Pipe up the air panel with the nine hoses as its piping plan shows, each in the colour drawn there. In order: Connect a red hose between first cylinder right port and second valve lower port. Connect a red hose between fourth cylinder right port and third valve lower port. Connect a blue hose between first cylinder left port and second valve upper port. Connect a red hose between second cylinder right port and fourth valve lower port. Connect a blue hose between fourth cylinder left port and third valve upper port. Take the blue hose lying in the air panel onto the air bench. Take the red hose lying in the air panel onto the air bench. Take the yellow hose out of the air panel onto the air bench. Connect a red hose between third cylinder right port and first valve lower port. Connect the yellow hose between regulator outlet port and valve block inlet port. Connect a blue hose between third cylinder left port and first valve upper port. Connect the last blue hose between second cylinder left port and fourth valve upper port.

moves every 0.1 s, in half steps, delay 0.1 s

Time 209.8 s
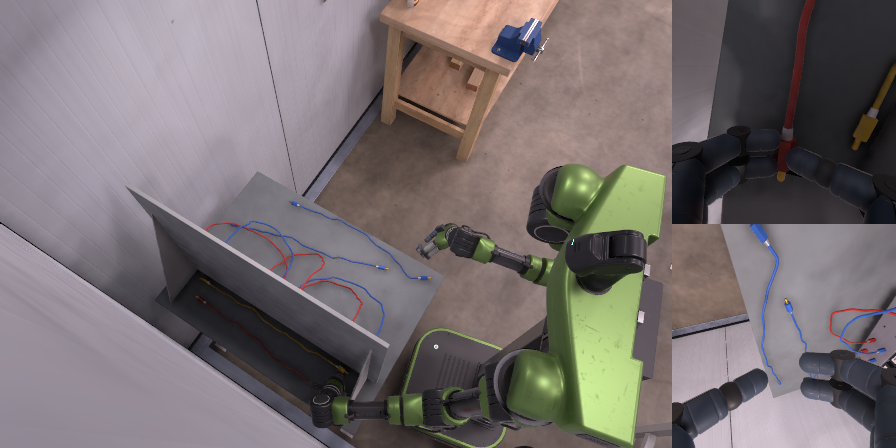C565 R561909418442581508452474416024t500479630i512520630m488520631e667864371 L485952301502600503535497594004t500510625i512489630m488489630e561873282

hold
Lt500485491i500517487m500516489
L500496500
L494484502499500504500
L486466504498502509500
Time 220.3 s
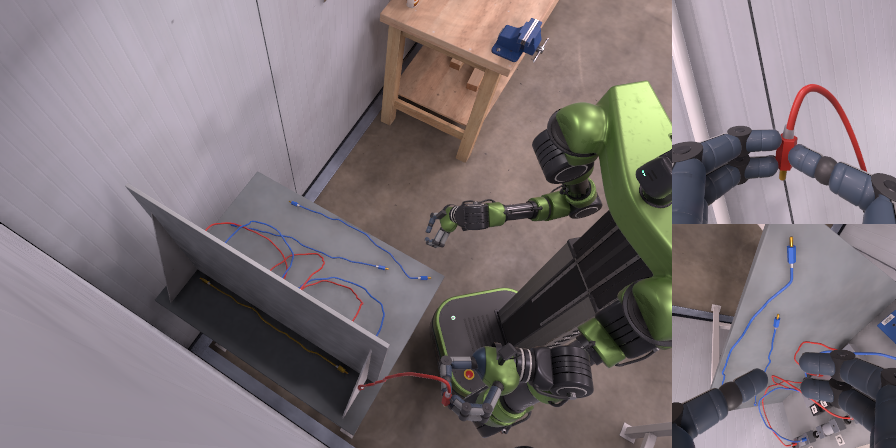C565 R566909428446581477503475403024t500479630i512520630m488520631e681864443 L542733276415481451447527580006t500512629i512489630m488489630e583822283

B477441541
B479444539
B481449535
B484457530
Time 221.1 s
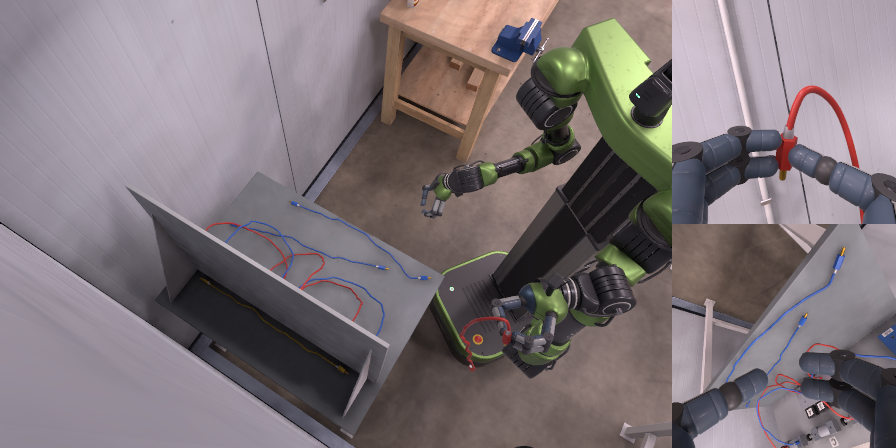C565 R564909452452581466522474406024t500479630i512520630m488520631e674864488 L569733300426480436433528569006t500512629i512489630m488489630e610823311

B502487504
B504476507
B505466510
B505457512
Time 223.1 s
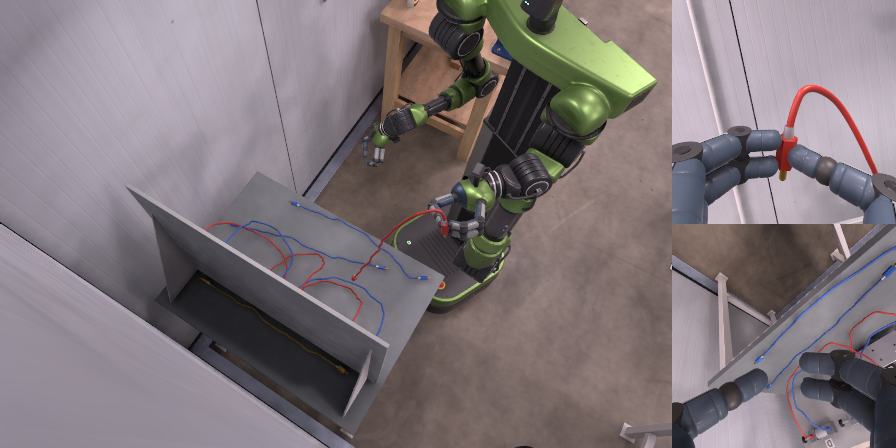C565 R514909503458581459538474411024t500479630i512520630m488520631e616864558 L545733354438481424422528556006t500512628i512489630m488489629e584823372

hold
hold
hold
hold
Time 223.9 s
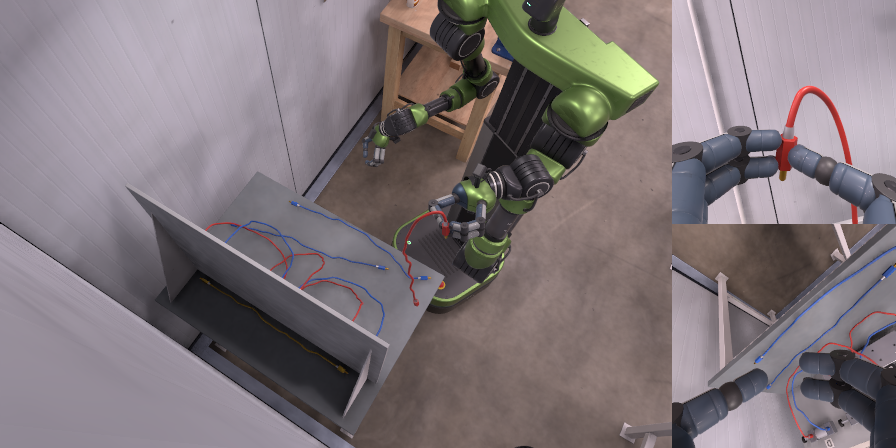C565 R515909503458581459538474411024t500479630i512520630m488520631e616864558 L546733353438481424422527556006t500512628i512489630m488489629e584823372

hold
hold
hold
hold
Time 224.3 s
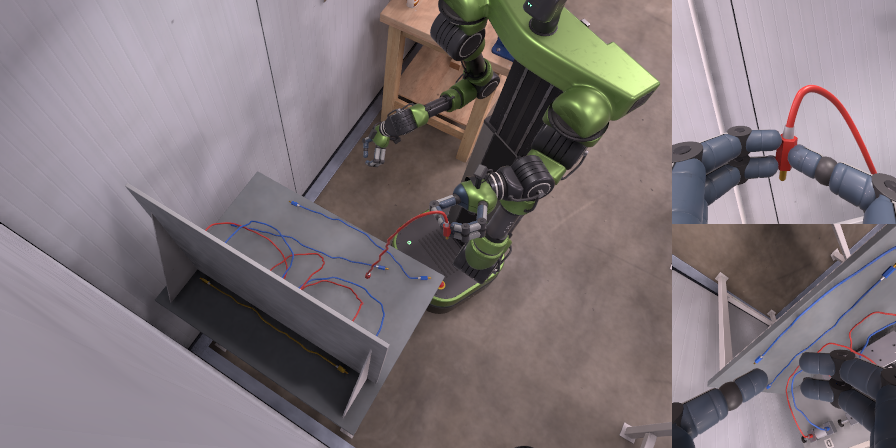C565 R515909503458581459538474411024t500479630i512520630m488520631e616864558 L546733353438481424422527556006t500512628i512489630m488489629e584823372

hold
hold
hold
hold
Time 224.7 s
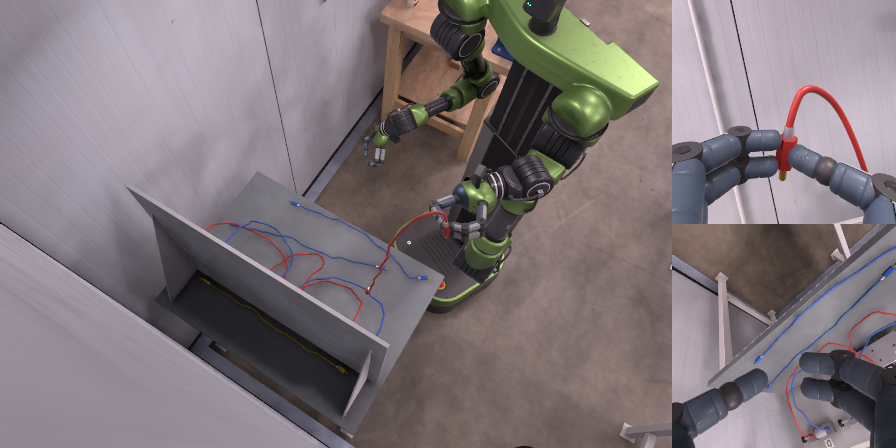C565 R515909503458581459538474411024t500479630i512520630m488520631e616864558 L546733353438481424422527556006t500512628i512489630m488489629e584823372

hold
hold
hold
hold
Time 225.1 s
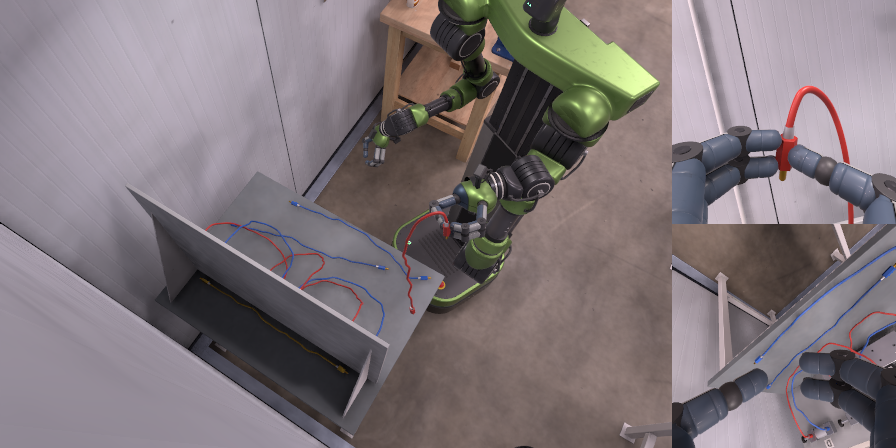C565 R515909503458581459538474411024t500479630i512520630m488520631e616864558 L546733353438481424422527556006t500512628i512489630m488489629e584823372

L493502512501502498500
L481504521
L469508534501506496500
L460512545502508494500
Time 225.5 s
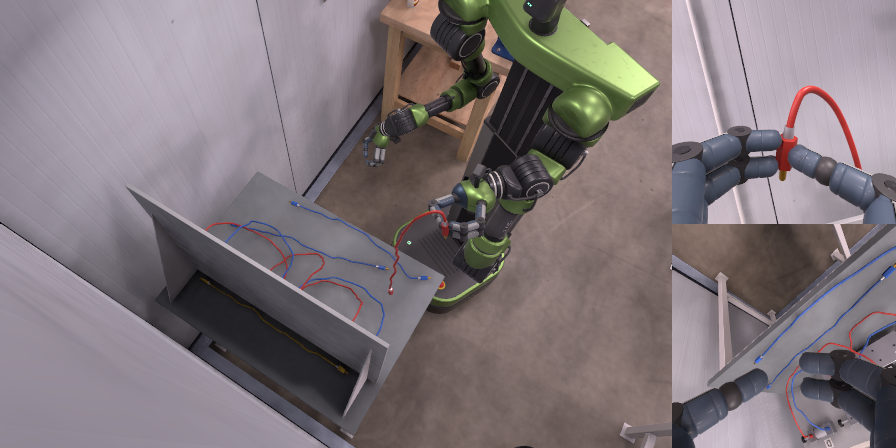C565 R515909503458581459538474411024t500479630i512520630m488520631e616864558 L545734354438481424422527557006t500512628i512489630m488489629e583823373

L455514551503508492500
L454516556503508492500
L452518559503510492500
L449520562503510492500
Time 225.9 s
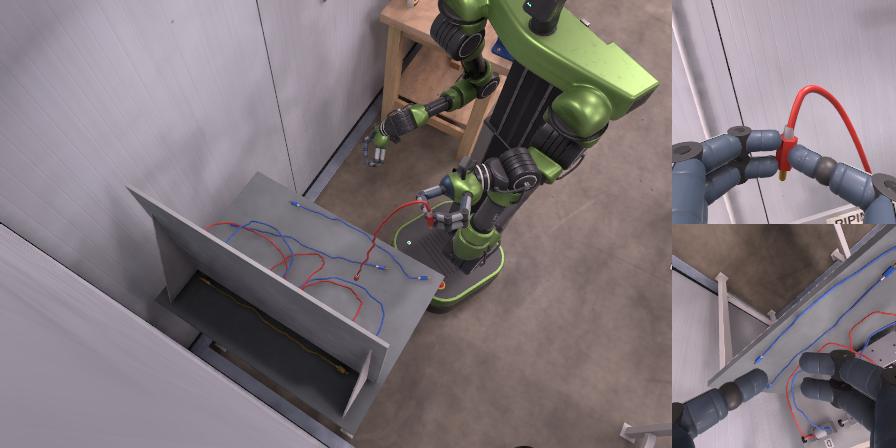C565 R515909503458581459538474411024t500479630i512520630m488520631e616864558 L538736361434485426426529560006t500512628i512489630m488489629e576823380

L440524570505512491500
L433528580506514489500
L422532591505516486500
L414536601505516486500
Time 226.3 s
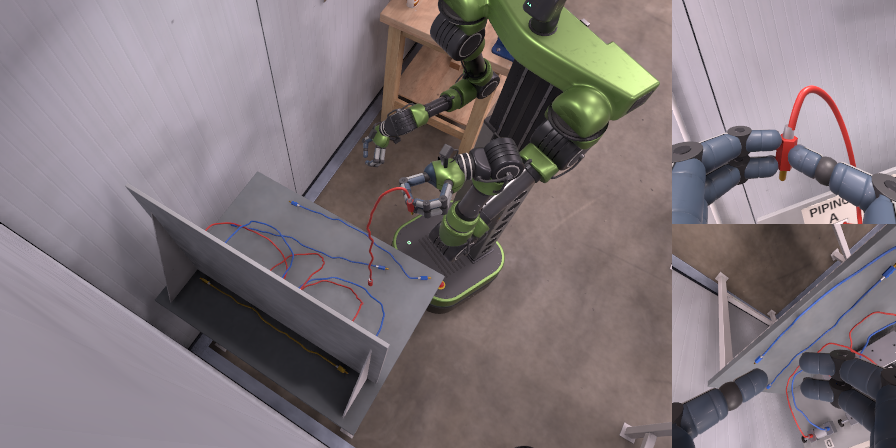C565 R515909503458581459538474411024t500479630i512520630m488520631e616864558 L528740371429490430431532565006t500512628i512489630m488489629e568824390

L412538607505518486500
L411540608505518486500
L414542608507518485500
L414544608507518485500
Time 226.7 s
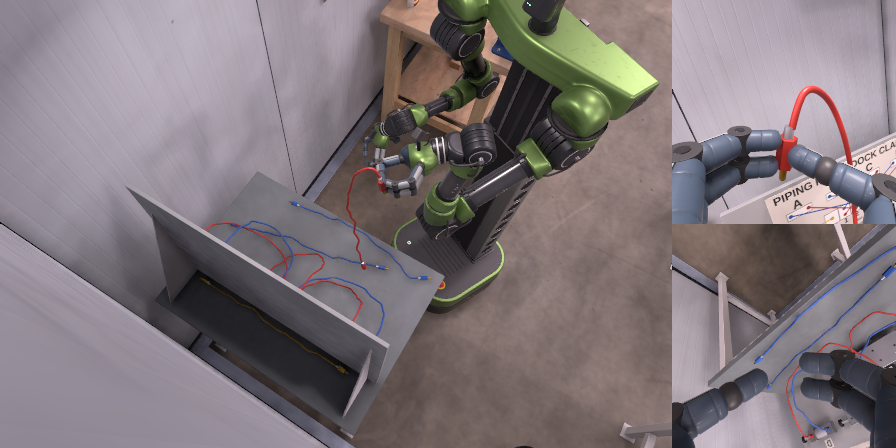C565 R514909503458581459538474411024t500479630i512520630m488520631e616864558 L512747389422498438441535573006t500512628i512489630m488489629e559828411

L415546606507518485500
L413548605505518486500
L415550603505518486500
L413550602505518486500
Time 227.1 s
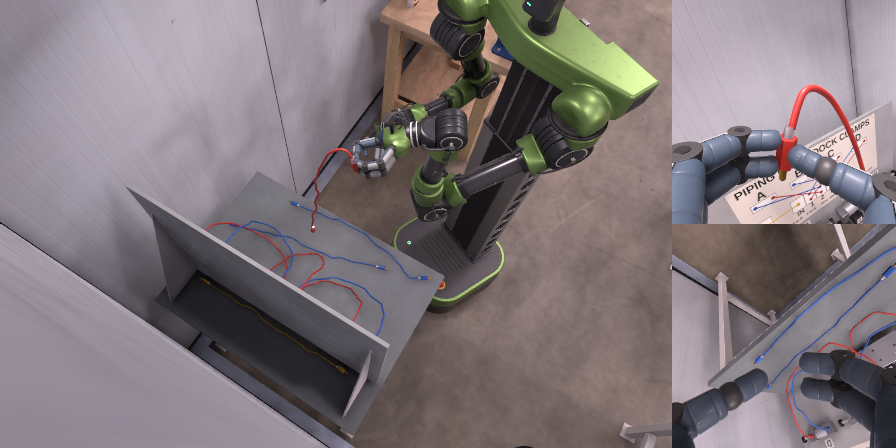C565 R515909503458581459538474411024t500479630i512520630m488520631e616864558 L499754404417506445450536579006t500512628i512489630m488489629e557830422

L413550602507520485500
L413554599507520485500
L413556599507520485500
L412558597507518485500
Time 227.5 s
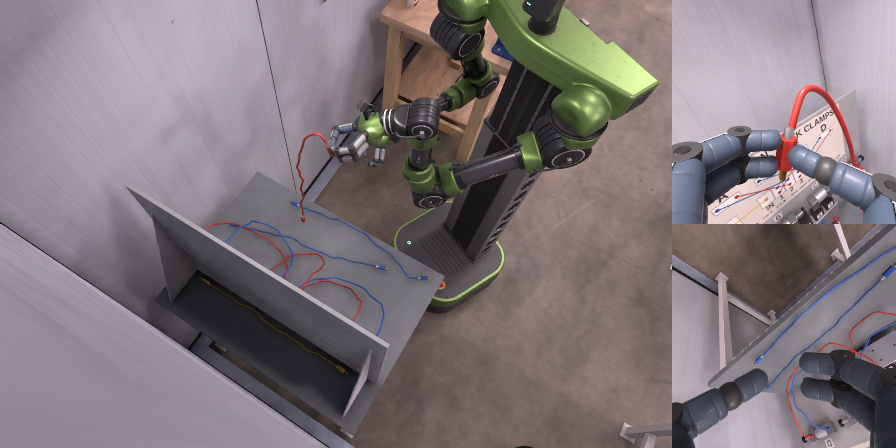C565 R514909503458581459538474411024t500479630i512520630m488520631e616864558 L485762421413515454461537584006t500512628i512489630m488489629e557832433

L412558594507518485500
L412560591507520485500
L409562589508520486500
L408566586508520486500
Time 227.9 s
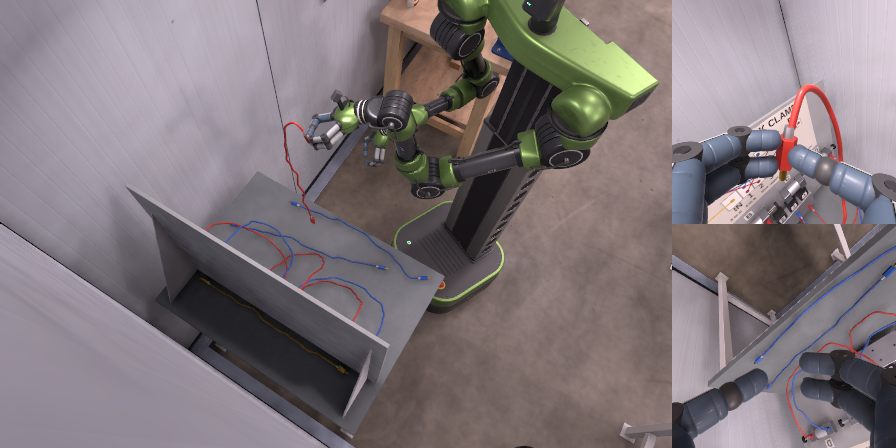C565 R514909503458581459538474411024t500479630i512520630m488520631e616864558 L470772436410524463473537589006t500512628i512489630m488489629e557832440

L408568583508522486500t500487494i500519482m500517487
L409572579507522485500
L410574574508522483500
L412578568508524483500
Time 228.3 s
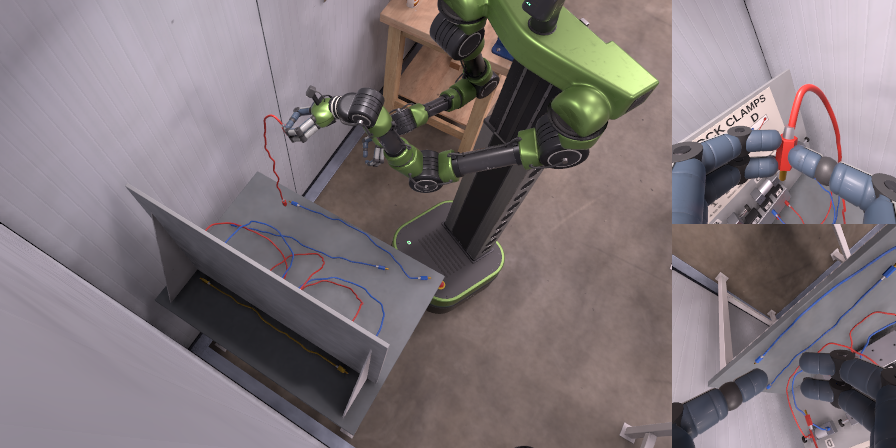C565 R514909503458581459538474411024t500479630i512520630m488520631e616864558 L452785451409535475488535593006t500512628i512489630m488489629e555829445

L417580562508524483500
L424580555508524483500
L433576547508522483500
L442568539508520486500
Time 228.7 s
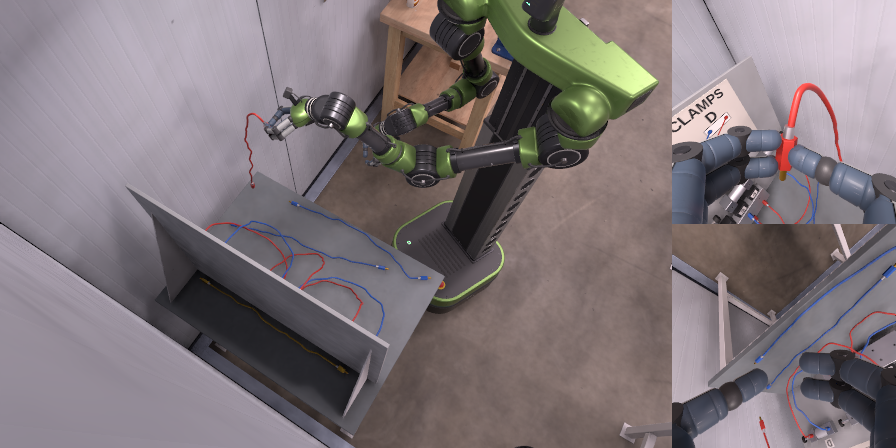C565 R514909503458581459538474411024t500479630i512520630m488520631e616864558 L440797461411543486501532595006t500512628i512489630m488489629e553825446

L449558534507516488500
L454550530506514489500
L458546525506514489500
L462544523506514489500
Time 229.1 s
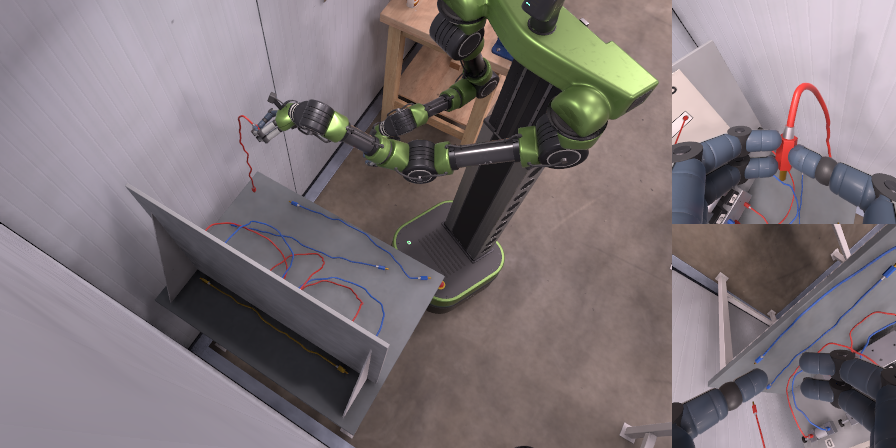C565 R514909503458581459538474411024t500479630i512520630m488520631e616864558 L430808467414551496513528595006t500512628i512489630m488489629e550819446

L469542517505514491500
L477540510505512491500
L486532505505510494500
L494522501
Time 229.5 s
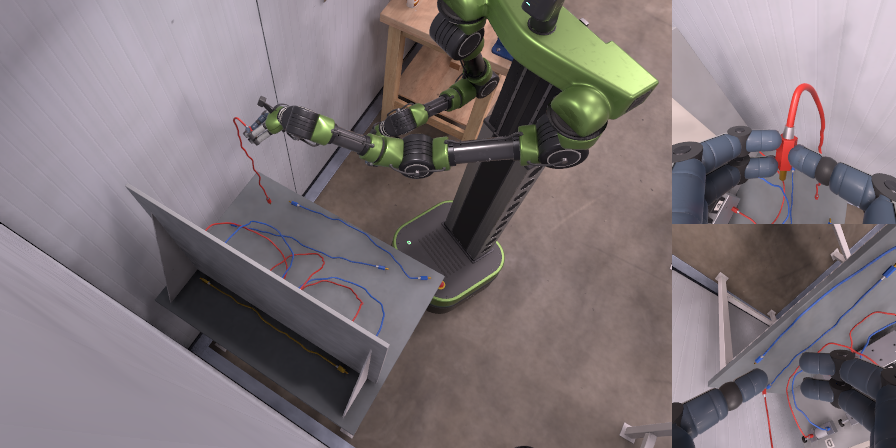C565 R514909503458581459538474411024t500479630i512520630m488520631e616864558 L424815471417556504521525595006t500512628i512489630m488489629e547811446

L500514500501504498500
hold
hold
hold
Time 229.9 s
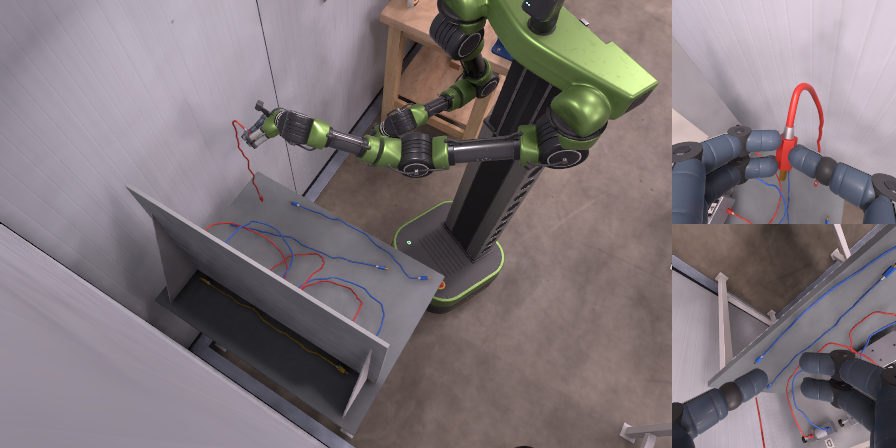C565 R514909503458581459538474411024t500479630i512520630m488520631e616864558 L423819471418557507524523594006t500512628i512489630m488489629e547809445

hold
hold
hold
L507496498
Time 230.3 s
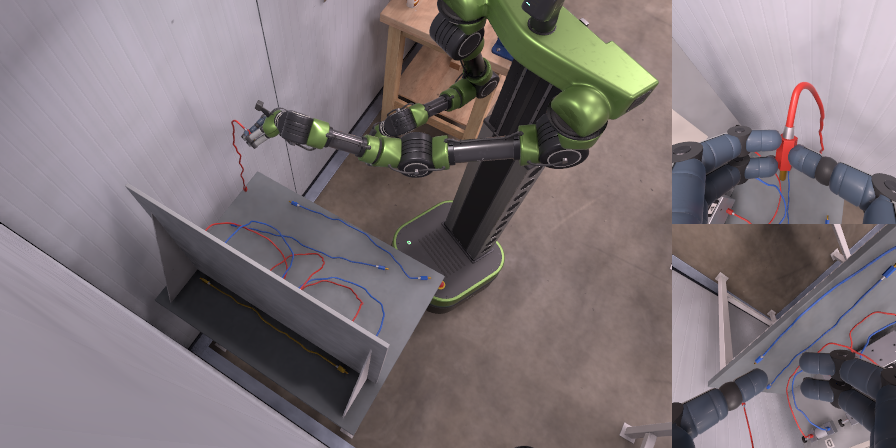C565 R514909503458581459538474411024t500479630i512520630m488520631e616864558 L422819471418557507524523594006t500512628i512489630m488489629e546809445

hold
hold
hold
hold
